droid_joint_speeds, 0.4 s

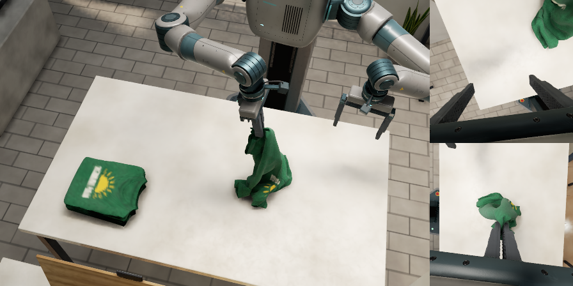R joints 101 6 -77 72 100 -96 -22, 640 93 295, -1 20 -98, 100 3 0, 5. L joints 72 64 -47 126 100 -116 61, 453 372 214, 0 0 -100, 0 -100 0, 128. Torso joints 649. Base. Camera 1409 251 1405, -51 -20 -84, -37 93 0

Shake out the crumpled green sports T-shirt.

[0.00, 0.00, 0.00, 0.00, 0.00, 0.00, 0.00, 1.00, 0.01, 0.00, 0.00, 0.00, 0.01, 0.00, 0.00, 0.00, 0.093, 0.000, 0.000, 0.000]
